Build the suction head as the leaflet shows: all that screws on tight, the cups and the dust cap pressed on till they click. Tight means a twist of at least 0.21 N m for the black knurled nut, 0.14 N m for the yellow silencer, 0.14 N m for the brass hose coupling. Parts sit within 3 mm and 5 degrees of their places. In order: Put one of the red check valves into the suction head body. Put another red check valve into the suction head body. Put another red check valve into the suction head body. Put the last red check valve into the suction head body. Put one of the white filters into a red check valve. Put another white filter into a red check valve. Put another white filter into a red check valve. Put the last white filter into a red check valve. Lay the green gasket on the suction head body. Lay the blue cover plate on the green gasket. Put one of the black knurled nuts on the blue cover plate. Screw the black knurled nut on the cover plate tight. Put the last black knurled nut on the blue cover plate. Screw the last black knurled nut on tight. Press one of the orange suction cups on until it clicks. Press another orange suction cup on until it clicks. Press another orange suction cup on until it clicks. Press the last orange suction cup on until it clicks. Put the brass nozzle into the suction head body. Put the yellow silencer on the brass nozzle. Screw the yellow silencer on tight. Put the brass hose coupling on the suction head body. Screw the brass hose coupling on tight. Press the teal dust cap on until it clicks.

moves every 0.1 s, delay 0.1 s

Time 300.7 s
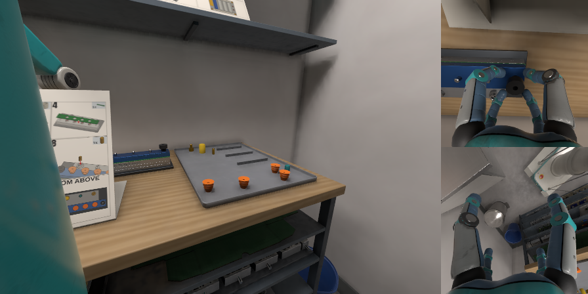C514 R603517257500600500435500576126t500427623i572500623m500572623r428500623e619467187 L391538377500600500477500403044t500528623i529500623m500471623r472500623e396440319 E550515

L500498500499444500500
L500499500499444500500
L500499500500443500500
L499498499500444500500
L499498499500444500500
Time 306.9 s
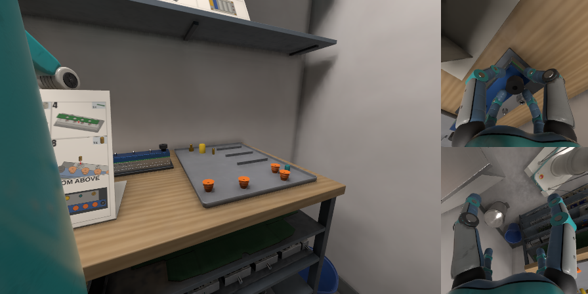C514 R603517257500600500435500576126t500427623i572500623m500572623r428500623e619467187 L391538377499600501411500454044t500529623i528500623m500471623r471500623e393442317 E550515

L500498499500444499500
L500498499500444499500
L500498500500443499500
L500499500499443500500
L499499500499444500500
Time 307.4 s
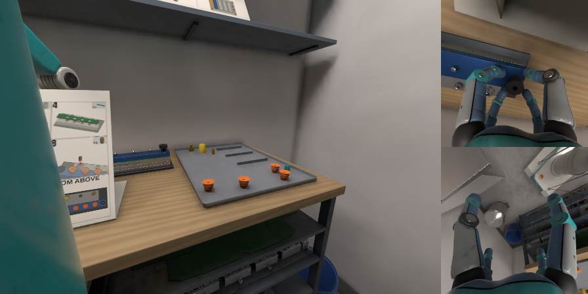C514 R603517257500600500435500576126t500427623i572500623m500572623r428500623e619467187 L391538377500600500499500400044t500529623i528500623m500471623r471500623e396439319 E550515

L499499500500444500500
L500498499500443500500
L500498499500443499500
L499498500500444499500
L499498500500444500500
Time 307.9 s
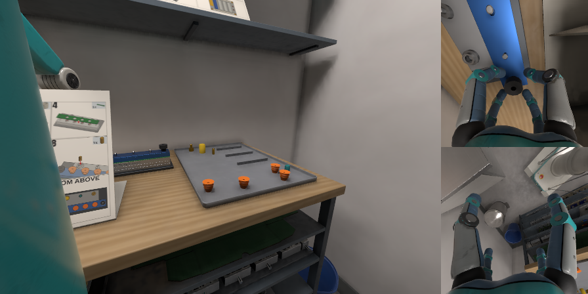C514 R603517257500600500435500576126t500427623i572500623m500572623r428500623e619467187 L391538377500600500587500451044t500529623i528500623m500471623r471500623e400438322 E550515

L500499499500448500500t500495500i496500500m500504500r504500500
L500499499500467500500t500487500i488500500m500512500r512500500
Lr512500500
L500498500t500494497i492500497m500509497r509500497
L500498500500500500500t500490494i483500491m500517491r516500491
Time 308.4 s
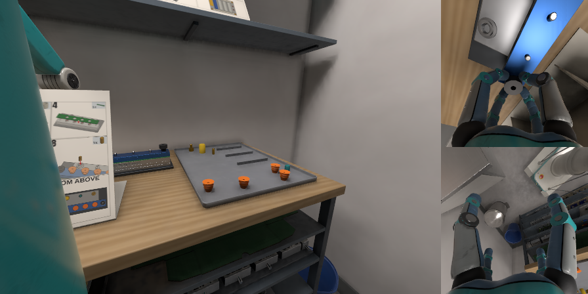C514 R603517257500600500435500576126t500427623i572500623m500572623r428500623e619467187 L391538377500600500600500510026t500519624i521500624m500479624r481500624e402437323 E550515

Lt500485491i477500486m500524486r521500487
L500497500500504500500t500488494i481500490m500519490r516500491
L500497499500524500500i482500491r516500492
L500497499501545500500
L500497500501555500500
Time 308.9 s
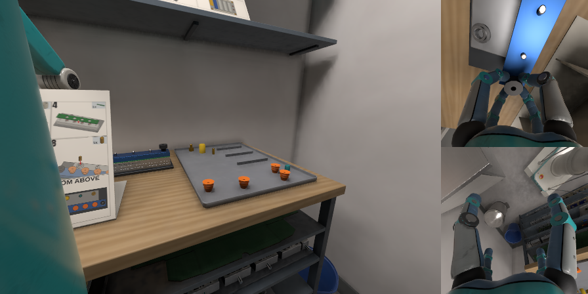C514 R603517257500600500435500576126t500427623i572500623m500572623r428500623e619467187 L391538377500600499599500485024t500518622i520500622m500480622r482500622e401437323 E550515

L500497500500556500500
L500497500500556500500
L500497500500557500500t500487493i479500489m500522488r519500490
L501496500500557500500t500485492i477500487m500524486r521500488
L501496500501556500500t500483491i474500485m500526484r524500486
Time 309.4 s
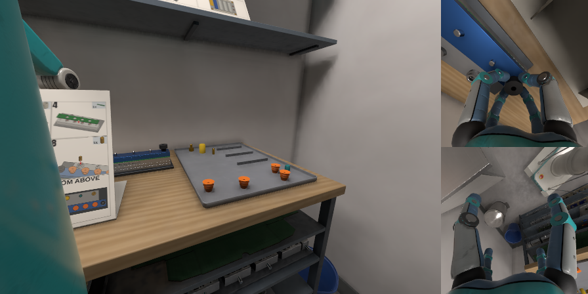C514 R603517257500600500435500576126t500427623i572500623m500572623r428500623e620467187 L390538376500600499535500406024t500518622i519500622m500480622r482500622e398439321 E550515

L501496500501556500500
L501496500500557500500
L501496500500557500500
L501496500501557500500
L501496499501557500500
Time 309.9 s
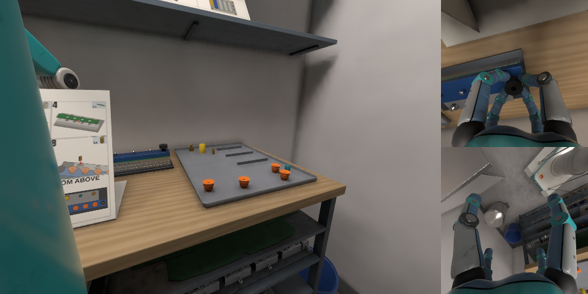C514 R603517257500600500435500576126t500427623i572500623m500572623r428500623e620467187 L390538377500600500435500424024t500518622i519500622m500480622r482500622e395441319 E550515

L501496499500557501500
L502496499500558501500
L502496498500558500500
L501497499500558500500
L500497499500559500500i476500486m500525485
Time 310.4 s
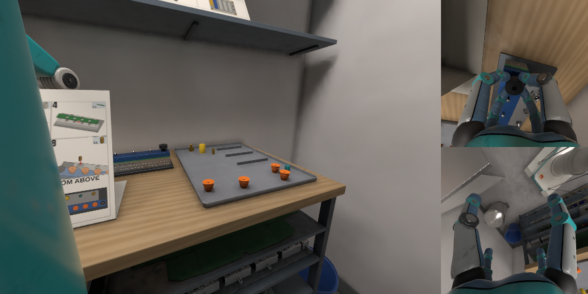C514 R603517257500600500435500576126t500427623i572500623m500572623r428500623e620467187 L391538377500600500402500520023t500518622i518500622m500481622r482500622e392443317 E550515

L500497499500559500500
L500497499500559501500
L500497498500559501500
L500498498500555500500
L500498498500535500500
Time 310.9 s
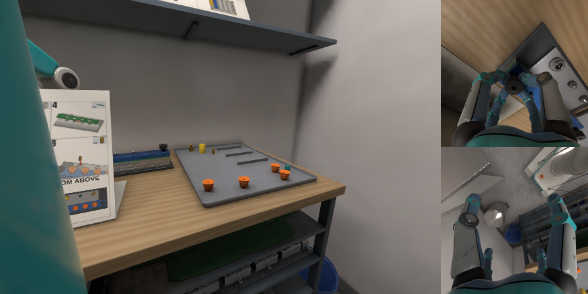C514 R603517257500600500435500576126t500427623i572500623m500572623r428500623e619467186 L391538377500600500470500595024t500518622i519500622m500481622r482500622e390446315 E550515

hold
L500498499500504500500
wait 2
Lt500487493i481500490m500519490r519500490
Lt500495498i493500497m500507497r507500497
Lt500501500i501500500m500499500r499500500
Lt500502500i502500500m500498500r498500500
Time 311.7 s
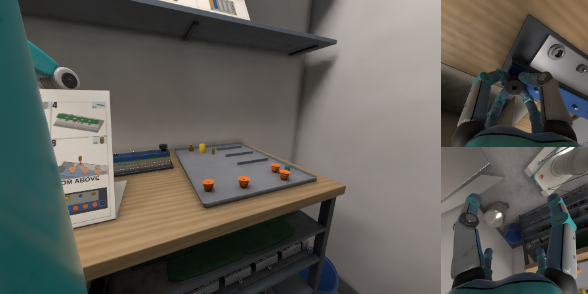C514 R603517257500600500435500576126t500427623i572500623m500572623r428500623e619467187 L391538377500600500488500599024t500519623i519500622m500481622r481500622e389447315 E550515

L500499499t500503500i503500500m500497500r497500500
Lt500503500i504500500m500496500r497500500
Lt500510500i510500500m500491500r490500500
Lm500491501
Li507500501
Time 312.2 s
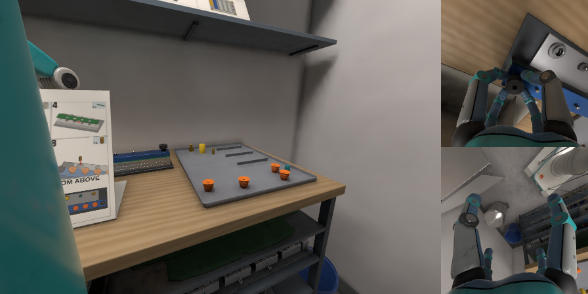C514 R603517257500600500435500576126t500427623i572500623m500572623r428500623e619467187 L391538377500600500490500600036t500525623i525500622m500476622r476500623e389447315 E550515

hold
hold
Lm500499500
L499497500
hold
hold
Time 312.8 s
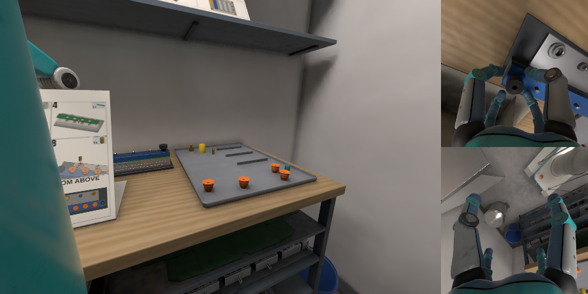C514 R603517257500600500435500576126t500427623i572500623m500572623r428500623e619467187 L391538377500600500490500600049t500531623i531500623m500469623r469500623e389447315 E550515

hold
L500490499
L501481500
L505473502500496500500
L511471507500493500500
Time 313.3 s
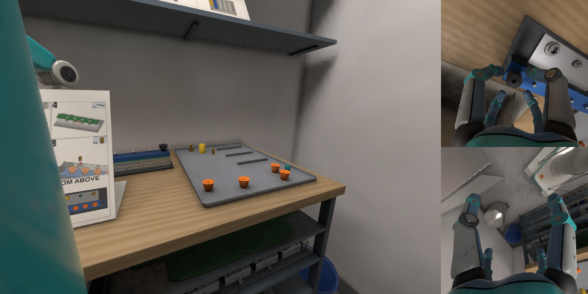C514 R603517257500600500435500576126t500427623i572500623m500572623r428500623e619467187 L391533377500600500490500599049t500531623i531500623m500469623r469500623e389446313 E550515

L523478514500491500500
L534489519500489500500
L543495520499488500500
L548497519500487500500
L552499514500486500500
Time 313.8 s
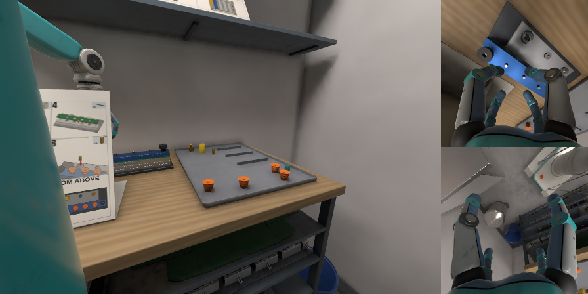C514 R603517257500600500435500576126t500427623i572500623m500572623r428500623e619467187 L408525386500600500470500595049t500531623i531500623m500469623r469500623e392445318 E550515

L554499509500486499500
L554498503500487499500
L553498497500487500500
L553498490500486500500
L552498485501486499500
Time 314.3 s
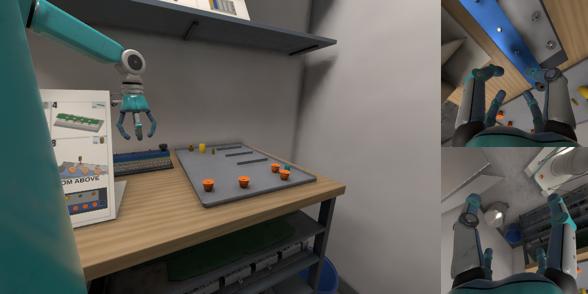C514 R603517257500600500435500576126t500427623i572500623m500572623r428500623e619467187 L438525389500600500447500585049t500531623i531500623m500469623r469500623e399449330 E550515

L550498480500486499500
L549498477500486500500
L548499474500486500500
L546499471500487499500
L544498469500487499500
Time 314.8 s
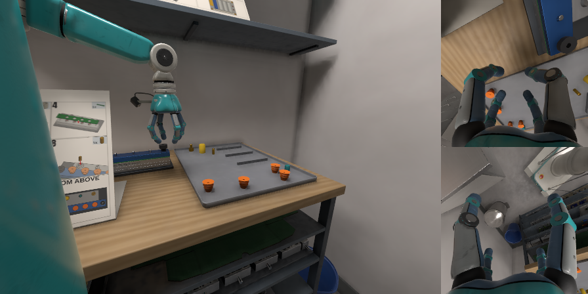C514 R603517257500600500435500576126t500427623i572500623m500572623r428500623e619467187 L466526377500600500427500568049t500531623i531500623m500469623r469500623e406453338 E550515

L543499467500486499500
L542505468500486499500e525507517
L540513469499486500500
L533524474499487500500
L523532481500488499500
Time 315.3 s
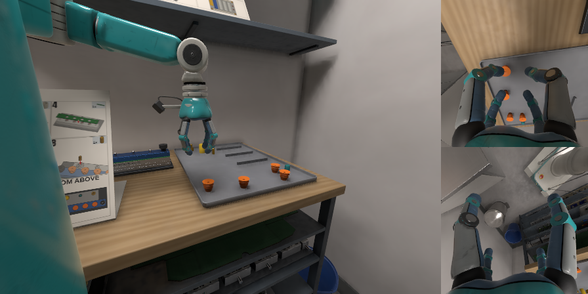C514 R603517257500600500435500576126t500427623i572500623m500572623r428500623e619467187 L489530360500600500412499548049t500531623i531500623m500469623r469500623e418457347 E550515

L512528489500491499500
L504519495500494500500
L501509499500497500500
hold
L499498500
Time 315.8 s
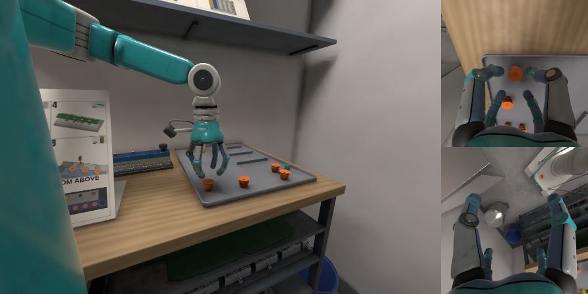C514 R603517257500600500435500576126t500427623i572500623m500572623r428500623e619467187 L494542356500600500407500537049t500531623i531500623m500469623r469500623e426463352 E550515

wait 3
L499498499
hold
hold
L499498500
hold
hold
L499504500t500499500i497500499m500502500r501500500
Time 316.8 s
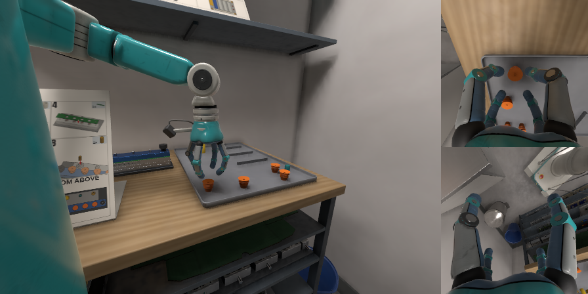C514 R603517257500600500435500576126t500427623i572500623m500572623r428500623e619467187 L494541356500600500407500537049t500531623i531500623m500469623r469500623e426463351 E550515

L500510500t500495499i492500498m500507498r507500499
L500514500t500499500i498500500m500501500r501500500
L500514500t500496499i494500499m500506499r506500499
L500511500t500500501i501500501m500499501r500500501
L500508500t500498499i496500499m500503499r504500499
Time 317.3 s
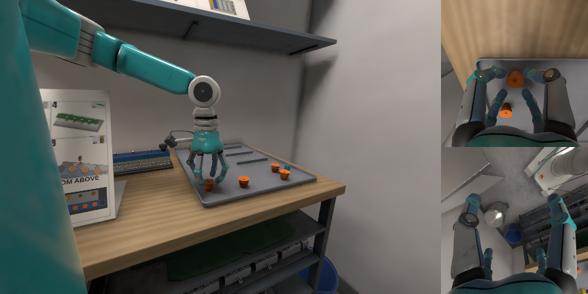C514 R603517257500600500435500576126t500427623i572500623m500572623r428500623e619467187 L494548356500600500407500537041t500528622i526500622m500473622r473500622e427466352 E550515

L499504500t500501501i503500501m500498501r498500501
hold
Lt500501501i503500501
L500498499t500496500i496500500m500504500r504500500
Lt500488500i488500500m500512500r512500500
Lt500488500i488500500m500512500r512500500
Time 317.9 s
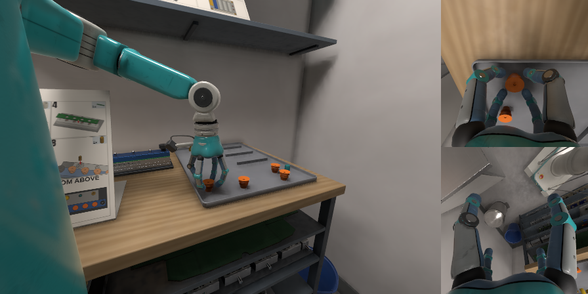C514 R603517257500600500435500576126t500427623i572500623m500572623r428500623e619467187 L494550356500600500407500537042t500528623i527500623m500473623r473500623e428467353 E550515

Lt500496499i497500499m500503499r503500499
Lt500496497i493500496m500507496r507500496
Lt500495496i491500495m500509495r509500495
Lt500495498i492500497r508500497
L499494499m500507497
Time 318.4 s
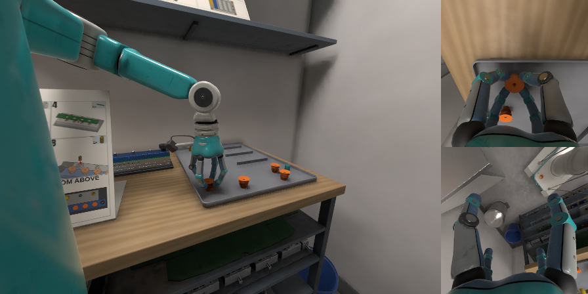C514 R603517257500600500435500576126t500427623i572500623m500572623r428500623e619467187 L494550356500600500407500537026t500520622i520500623m500480623r480500623e428467353 E550515

L499488499
L499478500
L499471500
L499475499
L499482499
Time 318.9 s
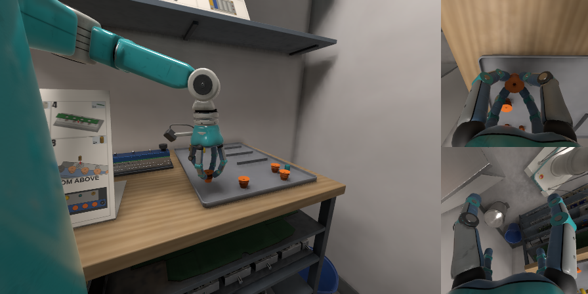C514 R603517257500600500435500576126t500427623i572500623m500572623r428500623e619467187 L494542356500600500407500537026t500520623i520500623m500480622r480500623e426464352 E550515

L499490499
hold
L500498500
hold
L499497500
L496489500
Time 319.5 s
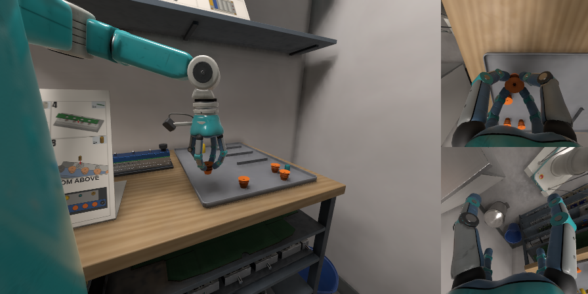C514 R603517257500600500435500576126t500427623i572500623m500572623r428500623e619467187 L494538356500600500407500537026t500520623i520500623m500480622r480500623e425462351 E550515

L492480502
L480473507500501499500
L467473513
L459479519500501500500
L456488524
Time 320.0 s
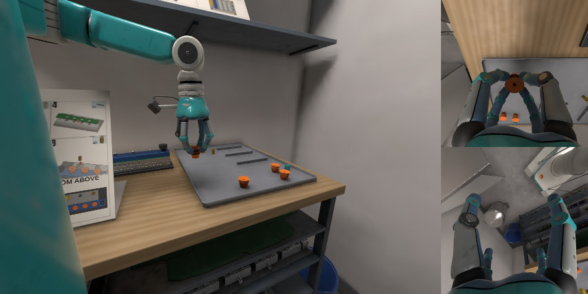C514 R603517257500600500435500576126t500427623i572500623m500572623r428500623e619467187 L484527361501600500407501538026t500520623i520500623m500480622r480500623e416457346 E550515

L457494528500501500500
L457497530500502500500
L457498531
L457499530500501500500
L456499529500501500500
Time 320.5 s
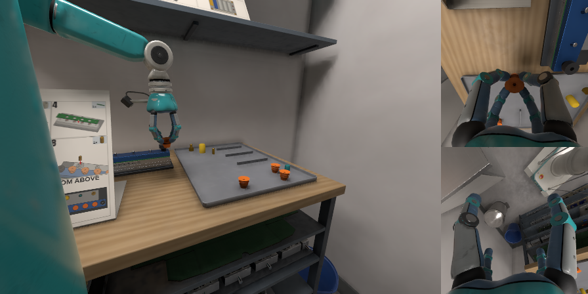C514 R603517257500600500435500576126t500427623i572500623m500572623r428500623e619467187 L460525377501600500408501540026t500520623i520500623m500480622r480500623e404452335 E550515

L455498527
L454498523500502500500
L452498519
L450498512e489498488
L448498505501501500500
